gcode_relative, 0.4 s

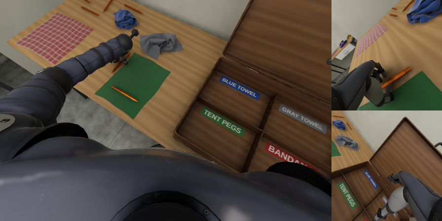R 326 -332 397, 0 0 -100, 100 0 0, 96, tips 15 -12 123, 21 106 124, 4 106 125, -13 107 122, -28 104 102. L 605 364 2, 0 0 -100, -35 -94 0, 13, tips 18 -27 107, 18 -67 108, 7 -43 74, -10 -40 66, -21 -39 60. Base. Head 10 69. Camera 105 10 640, 36 6 -93, 17 -98 0

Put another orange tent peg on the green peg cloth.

T2 G91 G1 X-0.5 Y-0.3 Z-6.8 A0.0 B0.0 C0.0 S13.3
T2 M100 (index) -1.0 0.3 -0.3
